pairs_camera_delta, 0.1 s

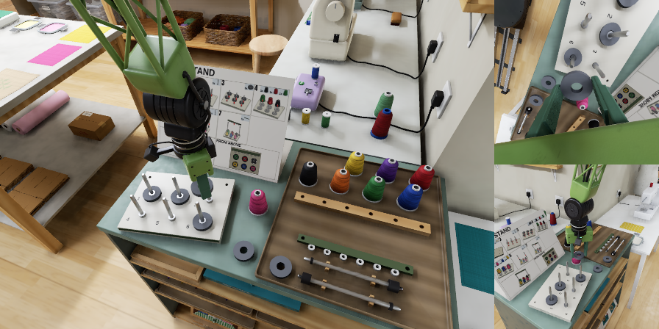R -104 52 683, 6 68 73, -41 -65 64, 50. Camera 683, -6 -68 -73

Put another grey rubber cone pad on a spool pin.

position x=-46 y=-2 z=+4 rotation rx=-0.1 ry=-0.2 rz=+0.1 grip=-10
